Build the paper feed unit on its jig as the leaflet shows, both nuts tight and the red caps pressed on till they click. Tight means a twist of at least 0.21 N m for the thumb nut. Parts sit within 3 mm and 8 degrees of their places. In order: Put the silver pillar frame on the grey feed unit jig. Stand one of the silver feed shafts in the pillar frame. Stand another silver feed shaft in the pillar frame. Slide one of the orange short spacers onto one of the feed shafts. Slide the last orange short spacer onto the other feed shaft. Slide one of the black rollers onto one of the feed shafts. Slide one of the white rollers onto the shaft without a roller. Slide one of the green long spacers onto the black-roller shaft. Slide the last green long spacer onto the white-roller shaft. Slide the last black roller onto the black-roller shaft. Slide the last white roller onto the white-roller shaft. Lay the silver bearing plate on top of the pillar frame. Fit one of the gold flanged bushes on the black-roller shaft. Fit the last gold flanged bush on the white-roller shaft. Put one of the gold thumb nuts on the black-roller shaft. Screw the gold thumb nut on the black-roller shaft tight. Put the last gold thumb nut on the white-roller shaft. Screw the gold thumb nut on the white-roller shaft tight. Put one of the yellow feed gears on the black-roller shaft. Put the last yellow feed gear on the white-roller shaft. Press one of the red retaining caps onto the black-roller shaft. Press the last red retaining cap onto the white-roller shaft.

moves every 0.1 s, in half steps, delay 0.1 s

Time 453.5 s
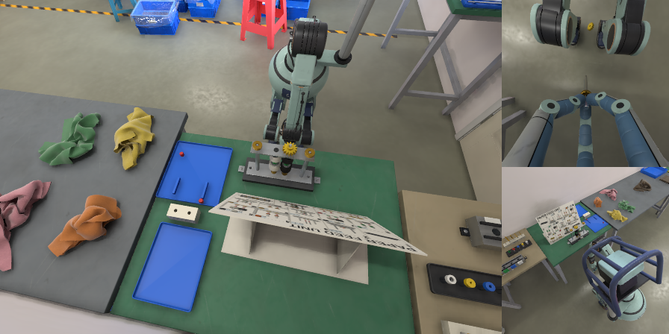C562 R542760417506594534584514447002t500492646i509505646m493505646e542615421

R506596529514508500500t502516491
R507596527514508500500t502516491
R507594527516508502500t502516491
R508590530519506501500t502516491
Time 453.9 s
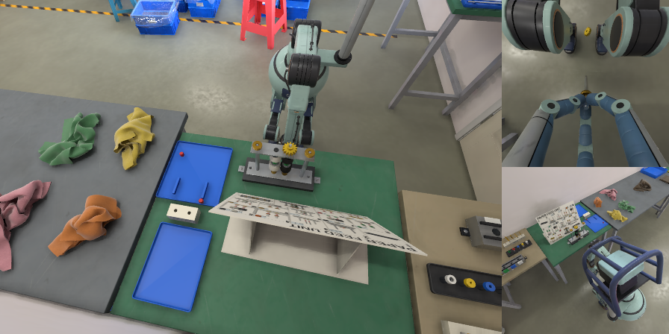C562 R543781423508589545580521444002t500492646i509505646m493505646e541636412

R507586535520504500500t502516491
R506584536518504498500t502516491
R504576535518502498500t502516491
R502558528516502499500t502516491
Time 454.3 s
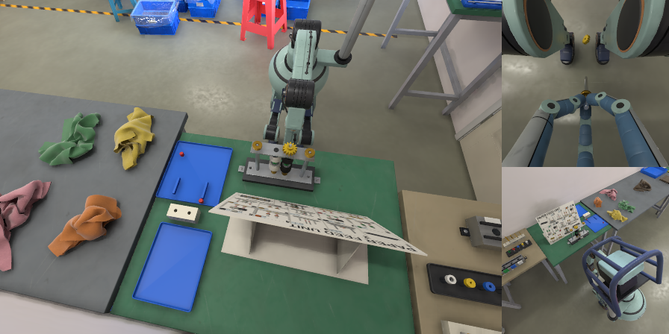C562 R545799431510581557579529445002t500492646i509505646m493505646e541660409

R500538517511500498500t502516490
R500522510t502516490
R501510506t502516490
R500504500500500500500t502516491
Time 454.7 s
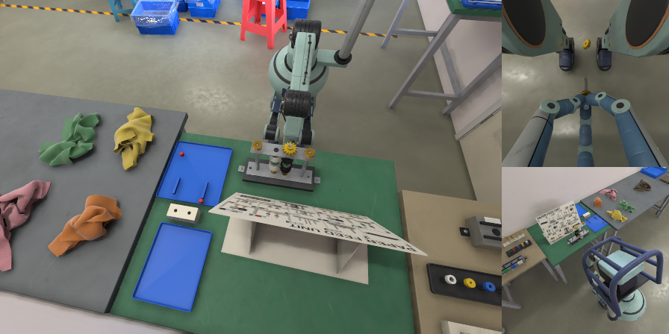C562 R545807435511577563579532447001t500492646i509505646m493505646e541673410

Rt502516491
Rt502516491
Rt502516491
Rt502516490
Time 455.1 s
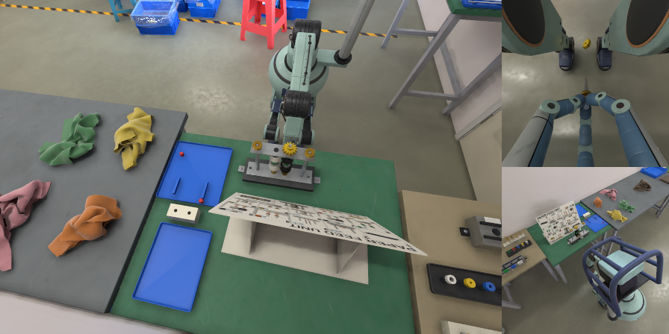C562 R545807435511577563579532447002t500492646i509505646m493505646e541673410

Rt502516490i477488484
Rt502516490
Rt502516491
R500500503503500500500t502515491
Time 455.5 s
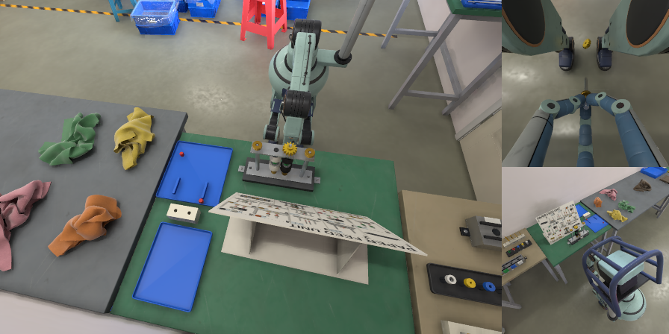C562 R545807435511577563579532447001t500492646i509505646m493505646e541673410

R501506508508500499500t502515491
R502514514514500498500t502516491
R505518521520500497500t502516491
R506520522522500496500t502515491
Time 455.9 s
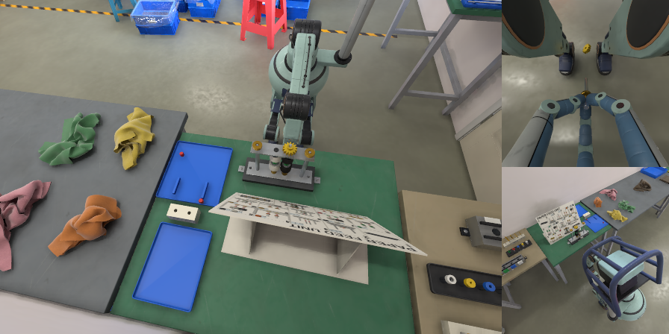C562 R545809437512572569579535450001t500492646i509505646m493505646e541677411

R506520526522500496500t502516491
R506522529522500496500t502516491
R507520532522502496500t502516491
R507520532522502496500t502516490
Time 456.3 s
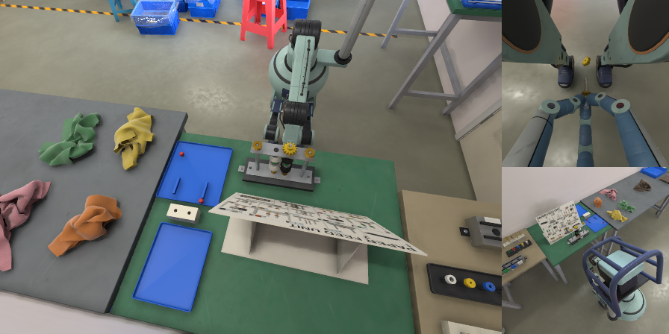C562 R547813443514559580580540456002t500492646i509505646m493504646e542690414

R504520532522500496500t502516490m520490486
R506520533521500495500t502516490
R505516528517500497500t502515491
R503510520511500498500t502515491i478488484
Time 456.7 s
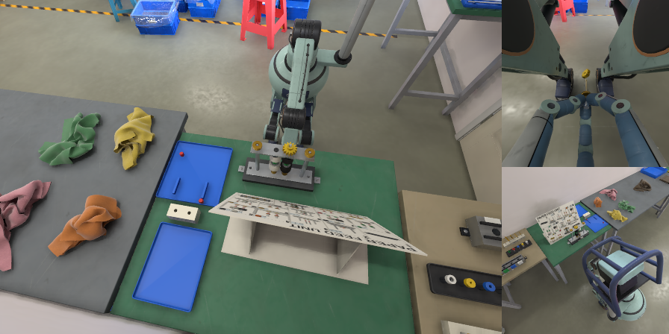C562 R548817451516545588581544462001t500492646i509505646m493505646e542704419

R503506512506500499500t502515491
R501504506503500500500t502515491i477488484
Rt502515491
Rt502515491
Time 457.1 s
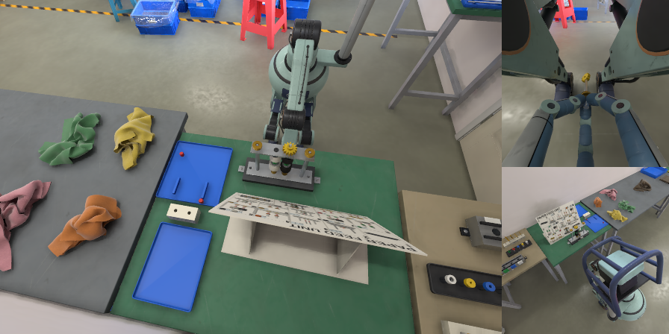C562 R549818453516541590582546465001t500492646i509505646m493505646e543709422

Rt502515491
Rt502515491
Rt502515491
Rt502515491
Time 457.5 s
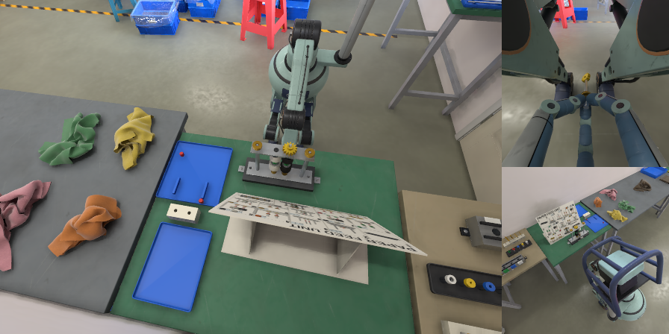C562 R549818453516541590582546464001t500492646i509505646m493505646e543710422

Rt502515491
Rt502515491m519490487
R500500503t502515491
R503504510503500500500t502515491
R504506518506500499500t502515491
R506508526508500499500t502515491
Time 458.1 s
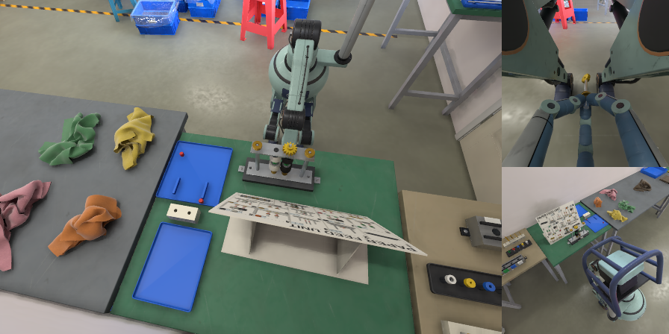C562 R549819454516540590582546465001t500492646i509505646m493505646e543710423

R505510531511500498500t502515491
R505514531508500499500t502515491
R503516527506500499500t502515491
R502512521t502515491
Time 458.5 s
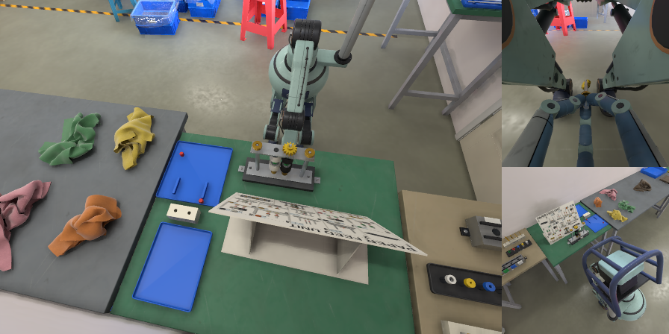C562 R550821461517534593582547468002t500492646i509505646m493505646e544716426

R502508514t502515491
R501506508t502515491
R500504503497500500500t502515491
R499504502494500501500t502515491
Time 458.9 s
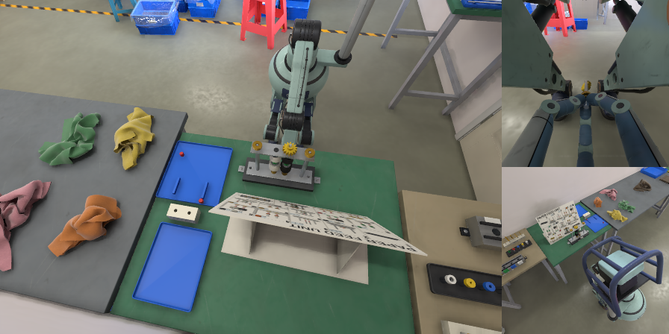C562 R550823463517533593582547468001t500492646i509505646m493505646e544718428

R499504502492500501500t502515491i477488483
R502504501492500501500t502515491
R501502498492500501500t502515491
R500504500492500501500t502515491
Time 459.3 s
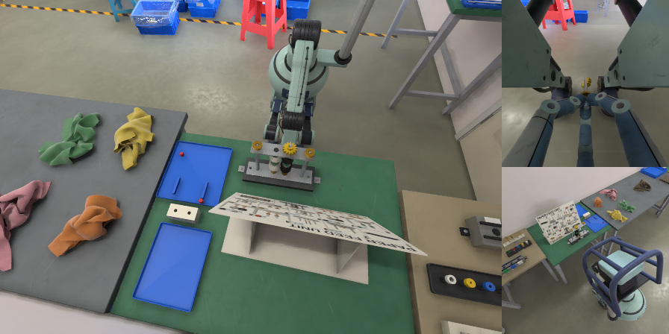C562 R550824464516539591582546465001t500492646i509505646m493504646e543715426

R499504502493500503500t502515491
Rt502515491m519491487
R500500500498500499500t502515491
Rt502515491
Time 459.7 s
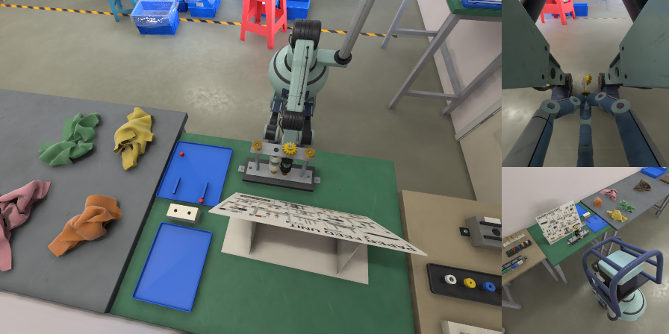C562 R550825464516543589581546464002t500492646i509505646m493505646e543713424

Rt502515491
Rt502515491
Rt502515491
Rt502514491
Rt502514492
Rt502514492
R500498497499500502500t502514492i476488483
R497498493497500500500t502514492
R499498492494500501500t502514492
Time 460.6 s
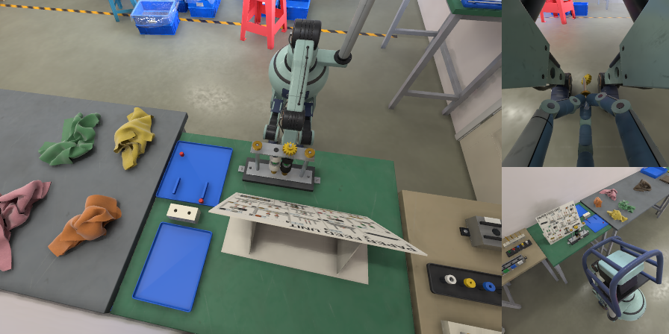C562 R550825464516543589581545463002t500492646i509505646m493505646e543712424

R499500492494500501500t502514492
R500500493494500501500t502514492i477488483
R500500493t502514492
R499498492496500499500t502514492
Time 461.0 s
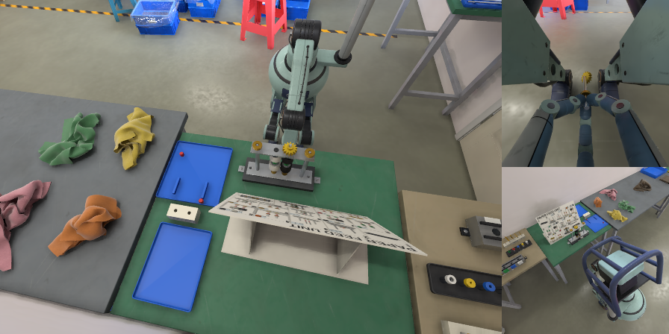C562 R550825462516547587581544462002t500492646i508505646m492505646e543710422

R499496492494500501500t502514492
R497494493494500501500t502514492
R499494494494500501500t502514492
R499494494496500502500t502514492
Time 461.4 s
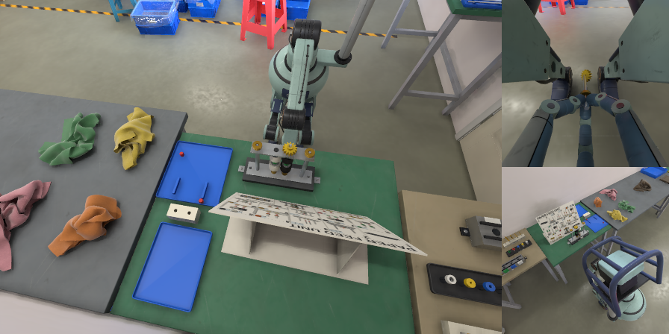C562 R550824460515550585581543460002t500492646i508505646m492505646e543707421

R500494490496500502500t502514492m520491487
R500494493496500499500t502514492
R499494494496500499500t502514492
R500496497497500500500t502514492
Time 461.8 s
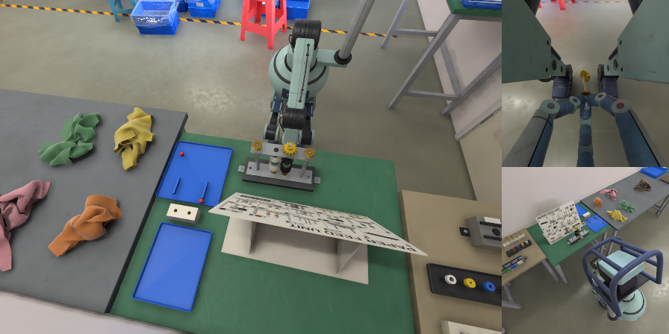C562 R550823459515553583581542459002t500492646i508505646m492505646e542704419

Rt502514492
Rt502514492
Rt502514492
Rt502514492
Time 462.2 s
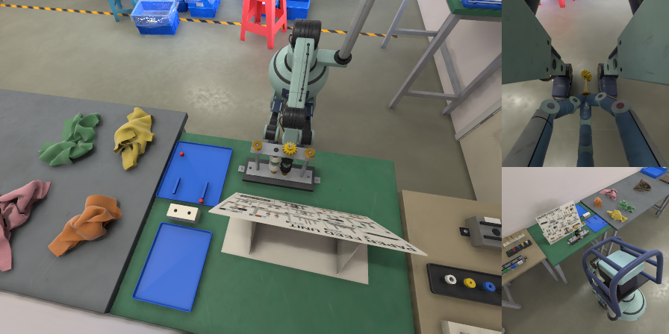C562 R550822458515554583581542458002t500492646i509505646m493505646e542702418

Rt502514492
Rt502514492
Rt502514492
Rt502514492
R499498494t502514492
R499498492497500500500t502514492
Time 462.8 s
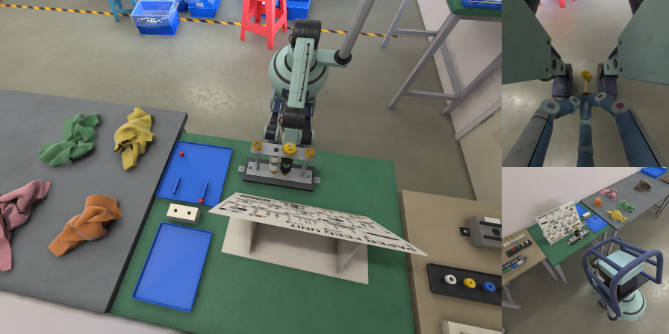C562 R550823458515554583581542458002t500492646i509505646m493505646e542702418

R498498489t502514492
R498496489t502514492m520492487
R498496489497500500500t502514492
R498498489t502514492
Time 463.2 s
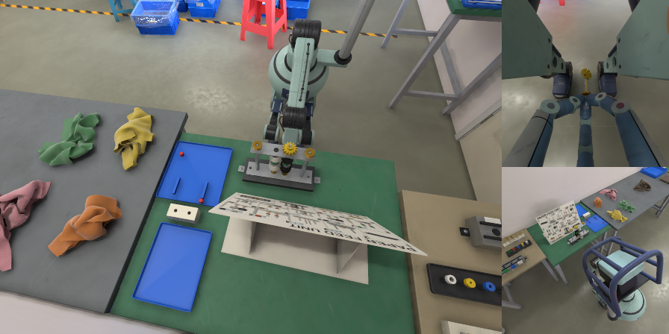C562 R549822456515556582581541458002t500492646i509505646m493505646e542701418

R498496489497500500500t502514492i477487483
R497492490t502514492
R497490490497500500500t502514492
R497490490t502514492
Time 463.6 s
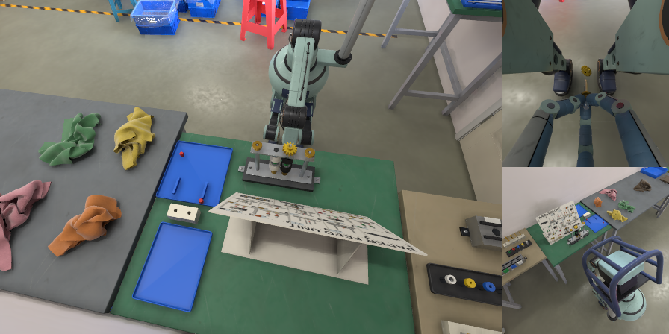C562 R549821454514558580580541457002t500492646i509505646m493505646e542699417

R498488489t502514492
R498488489497500500500t502514492
R498488489t503514493
R497490490t503514493
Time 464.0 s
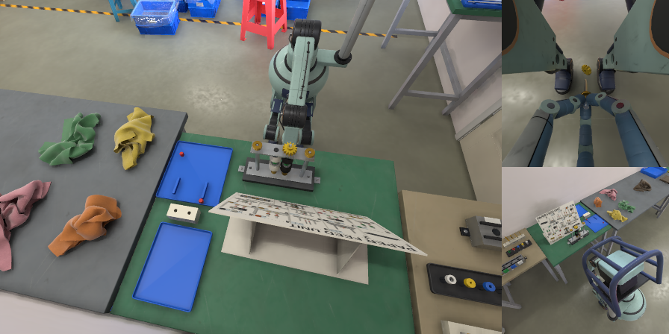C562 R548819452514559579580540456002t500492646i509505646m493505646e542696416

R499494494t503514492
R500498497500500500500t503514492
Rt503514492
R500500500t503514492
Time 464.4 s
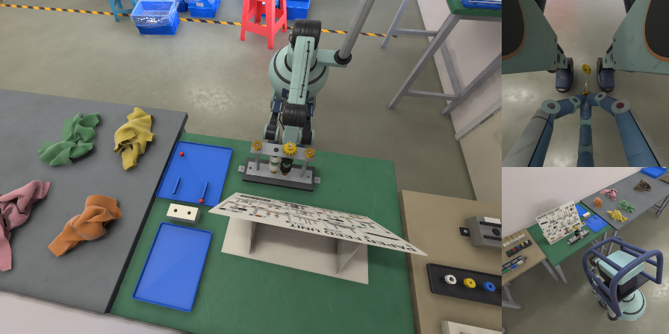C562 R548817450514560579580540456002t500492647i509505646m493505646e542694415

Rt503514492
Rt503514492
Rt503514492m519492488
Rt503514492i476488483
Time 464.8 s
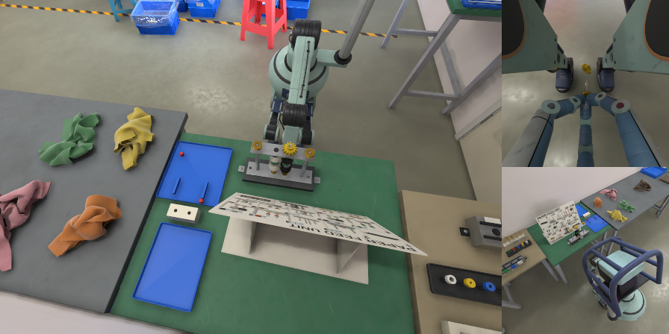C562 R548817450514560579580540455002t500492647i509505646m493505646e542694415

Rt503514492
Rt503514492
Rt503514492
Rt503514492
Rt503514492
Rt503514492
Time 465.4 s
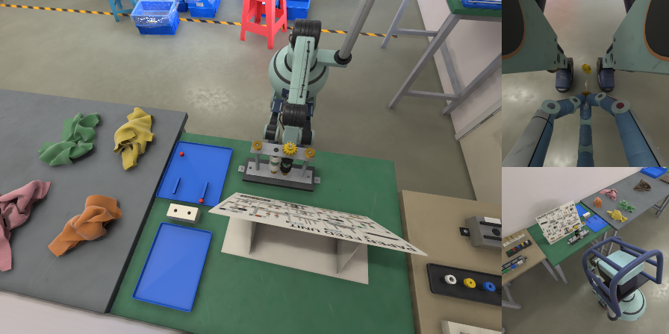C562 R548817450514560579580540455002t500492647i509505646m493505646e542694415

R503496500506500499500t503514492
R504494501511500498500t503514492
R505494503514500498500t503514492
R505494506520500497500t503514492
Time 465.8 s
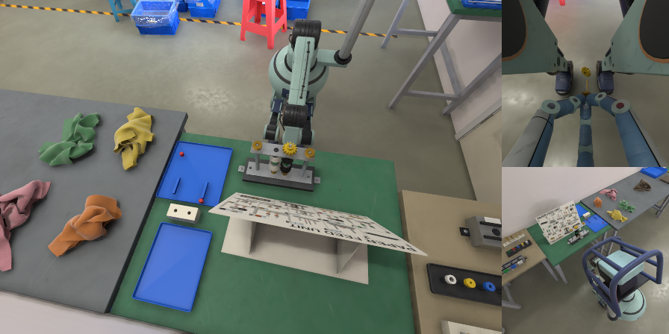C562 R548817450514557581580541457002t500492647i509505646m493505646e542696416

R505496513522500496500t503514492
R506502519522500496500t503514492
R507510525521500495500t503514492
R506516526518500496500t503514492
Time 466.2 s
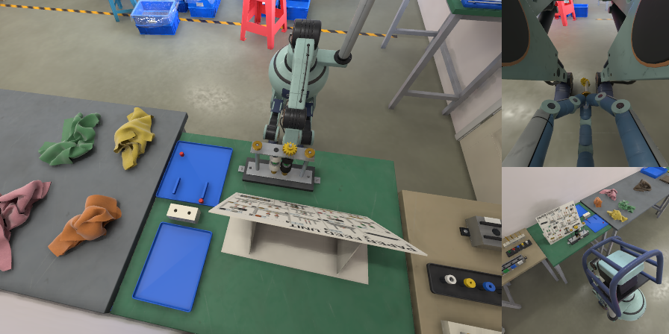C562 R550816454516542590582545464002t500492647i509505646m493505646e543705419

R504516525513500499500t503514492
R502514521507500500500t503514492
R501512516500500500500t503514492
R501512508496500499500t503514492
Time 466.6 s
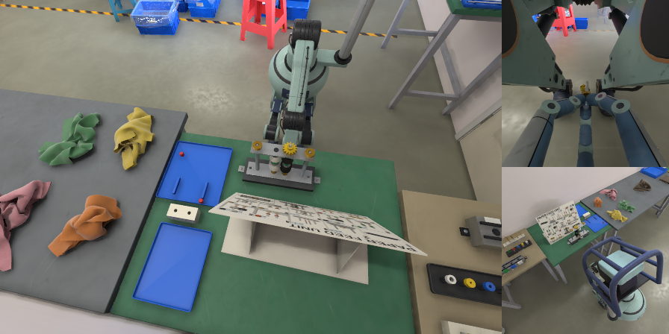C562 R551819459516534593582547468002t500492647i509505646m493505646e544714425

R500510503494500501500t503514492
R499506502492500501500t503514492
R496502499492500501500t503514492
R492498494493500503500t503514492
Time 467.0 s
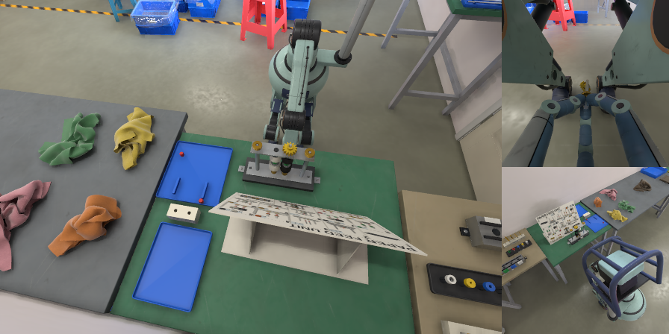C562 R551821460516539591582546466002t500492647i509505646m493505646e544713424

R491496491493500503500t503514492
R490494490493500500500t503514492
R490494490494500501500t503514492
R489492487494500501500t503514492
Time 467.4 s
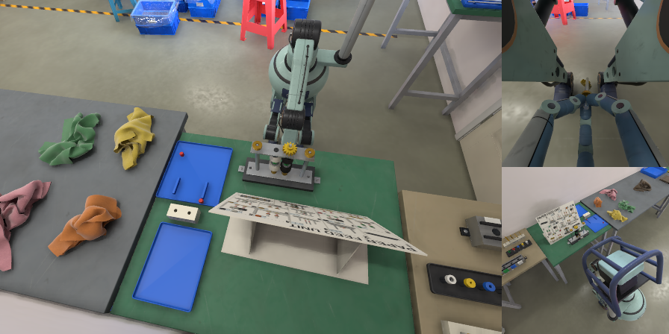C562 R548820458516544588582545463002t500492647i509505646m493505646e542709422

R490490486t503514492
R493488485497500500500t503514492
R496486485497500500500t503514492
R498486489497500500500t503514491
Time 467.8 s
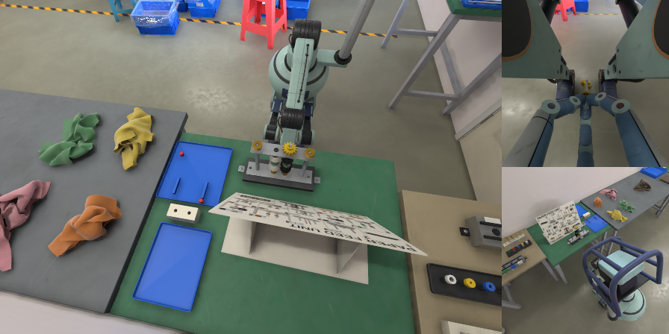C562 R547818455516547587581544462002t500492647i509505646m493505646e541705420

Rt503514491
R500498497t503514491
Rt503514492
Rt503514492
